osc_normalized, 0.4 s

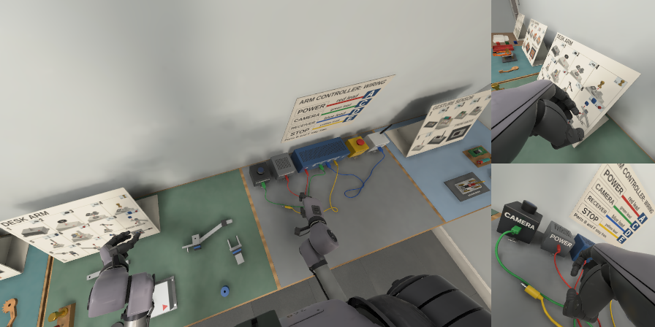R 282 -319 866, 28 -7 -96, 88 -39 28, 12, tips 16 28 108, 23 65 109, 5 44 74, -11 40 66, -27 37 59. L 358 371 1004, 55 -30 -78, -31 -94 14, 24, tips 15 -27 124, 22 -66 125, 5 -67 125, -11 -40 66, -27 -38 60. Base. Head -18 65. Camera 218 -19 1656, 40 -13 -91, -31 -95 0

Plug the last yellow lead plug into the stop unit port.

[-0.025, 0.093, -0.007, -0.002, 0.055, 0.135, 0.75, 0.000, 0.000, 0.000, 0.000, 0.000, 0.000, 0.000, 0.000, 0.000, 0.000, 0.000, 0.000, 0.000, 0.000, 0.000, 0.000, 0.000, 0.000, 0.000, 0.000, 0.000, 0.49, 0.000, 0.000, 0.000, 0.000, 0.000, 0.000, 0.000, 0.000, 0.000, 0.000, 0.000, 0.000, 0.000, 0.000, 0.000, 0.000, 0.000, 0.000, 0.000, 0.000]
